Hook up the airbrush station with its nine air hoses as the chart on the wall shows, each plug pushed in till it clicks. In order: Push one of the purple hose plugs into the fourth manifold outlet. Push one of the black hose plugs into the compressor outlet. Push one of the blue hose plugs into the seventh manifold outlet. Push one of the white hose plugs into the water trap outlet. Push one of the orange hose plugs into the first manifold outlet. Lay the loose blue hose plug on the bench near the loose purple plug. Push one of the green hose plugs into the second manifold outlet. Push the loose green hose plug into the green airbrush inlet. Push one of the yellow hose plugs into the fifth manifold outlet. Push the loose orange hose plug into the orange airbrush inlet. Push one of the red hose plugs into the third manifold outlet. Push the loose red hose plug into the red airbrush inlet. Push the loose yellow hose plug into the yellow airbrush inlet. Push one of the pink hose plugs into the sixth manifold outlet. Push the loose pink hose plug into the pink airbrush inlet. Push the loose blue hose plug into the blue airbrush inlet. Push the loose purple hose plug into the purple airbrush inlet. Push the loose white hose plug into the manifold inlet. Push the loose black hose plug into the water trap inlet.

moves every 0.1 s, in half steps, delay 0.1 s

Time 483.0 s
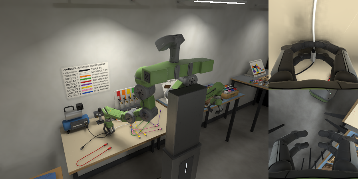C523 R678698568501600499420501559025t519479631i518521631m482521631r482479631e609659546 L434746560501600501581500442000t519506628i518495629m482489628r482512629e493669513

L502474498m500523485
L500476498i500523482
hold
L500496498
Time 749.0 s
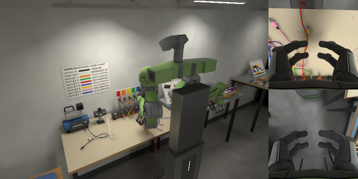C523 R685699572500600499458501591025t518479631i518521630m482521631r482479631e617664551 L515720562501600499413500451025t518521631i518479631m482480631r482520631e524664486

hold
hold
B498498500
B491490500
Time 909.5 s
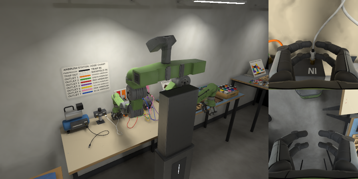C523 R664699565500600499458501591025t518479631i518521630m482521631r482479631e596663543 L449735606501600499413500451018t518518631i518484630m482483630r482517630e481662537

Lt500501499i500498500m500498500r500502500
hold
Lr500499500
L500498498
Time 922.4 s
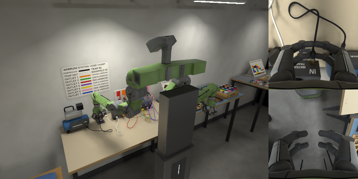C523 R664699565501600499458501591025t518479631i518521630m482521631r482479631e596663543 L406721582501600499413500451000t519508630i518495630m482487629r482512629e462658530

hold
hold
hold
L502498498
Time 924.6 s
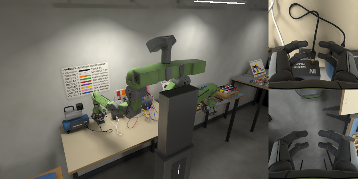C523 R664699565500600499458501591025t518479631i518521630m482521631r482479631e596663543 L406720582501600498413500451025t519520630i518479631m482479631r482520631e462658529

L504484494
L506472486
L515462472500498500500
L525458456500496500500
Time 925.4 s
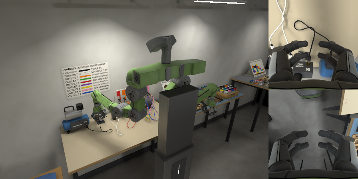C523 R664699565501600499458501591025t518479631i518521630m482521631r482479631e596663543 L412709565500600500419500441025t519520630i518479631m482479631r482520631e471658518

L496486382498470498500
L490486382498468498500
L490486380498468498500
L490486380498470500500
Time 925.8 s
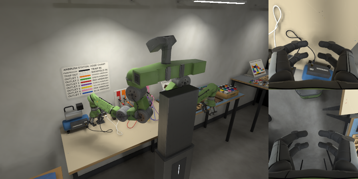C523 R664699565501600499458501591025t518479631i518521630m482521631r482479631e596663543 L411706539501600500434500425025t519520630i518479631m482479631r482520631e478659506

L490484380498470500500
L488482380498468500500e507504470
Re500500500 L492486380498468498500e505510472
L496490380498470498500e507504474
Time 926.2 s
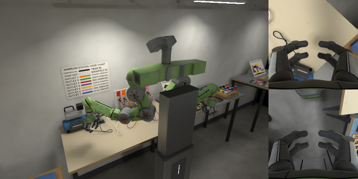C523 R664699565500600499458501591025t518479631i518521630m482521631r482479631e596663543 L409702514501600500453500412025t519520630i518479631m482479631r482520631e481658498

L512488386498470500500e518500476
L532488391498470500500
L552488401498470500500
L564490411498470500500
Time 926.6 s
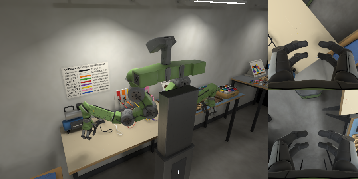C523 R664699565501600499458501591025t518479631i518521630m482521631r482479631e596663543 L413700490501600501474501403025t519520630i518479631m482479631r482520631e486659493

L555492433498478498500
L539496455498486498500
L520500476498492498500
hold
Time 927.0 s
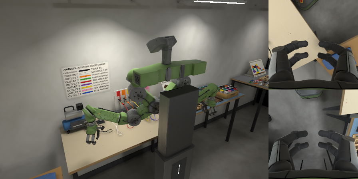C523 R664699565500600499458501591025t518479631i518521630m482521631r482479631e596663543 L423698477501600500488500401025t519520630i518479631m482479631r482520631e495658491

hold
hold
hold
hold
hold
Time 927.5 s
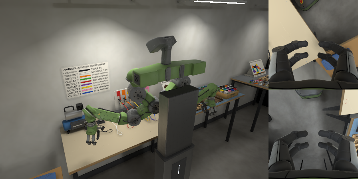C523 R664699565501600499458501591025t518479631i518521630m482521631r482479631e596663543 L423699477502600500489500401025t519520630i518479631m482479631r482520631e495658491

hold
hold
hold
hold
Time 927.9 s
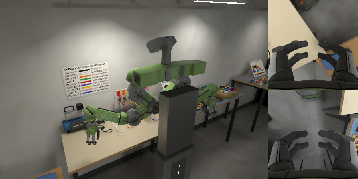C523 R664699565500600499458501591025t518479631i518521630m482521631r482479631e596663543 L423699477502600500489500401025t519520630i518479631m482479631r482520631e495658491

hold
hold
hold
hold
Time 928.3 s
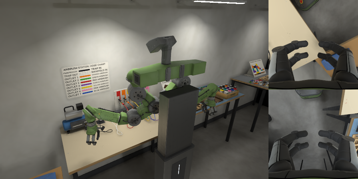C523 R664699565500600499458501591025t518479631i518521630m482521631r482479631e596663543 L423699477502600500489500401025t519520630i518479631m482479631r482520631e495658491

done
